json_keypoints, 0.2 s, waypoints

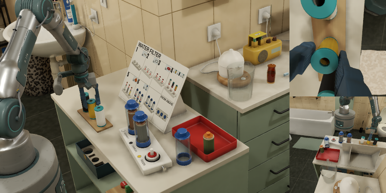R 269 526 864, 0 0 -100, -100 -8 0, 40. Base. Camera 394 -1164 1838, 7 86 -50, 99 -14 -10
{"arm": {"points": [268.8, 526.7, 983.8, 299.0, 528.9, 863.8, 239.1, 523.8, 863.7]}, "base": [0.0, 0.0, 0.000]}

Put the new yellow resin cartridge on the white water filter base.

{"arm": {"points": [268.8, 526.7, 993.1, 294.3, 528.6, 873.2, 243.9, 524.3, 873.1]}}
